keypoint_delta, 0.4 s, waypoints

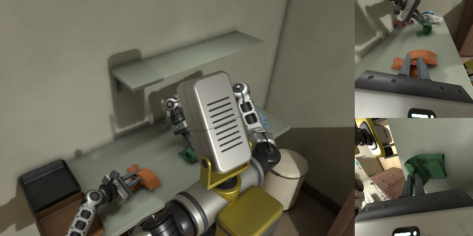R 66 858 930, 43 74 -51, -48 67 56, 7. L -163 857 757, 59 28 76, 65 40 -64, 17. Base. Camera 917, 0 60 80, 100 0 0

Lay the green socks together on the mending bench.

R478526519517476491524475481 L500500500500500500500500500
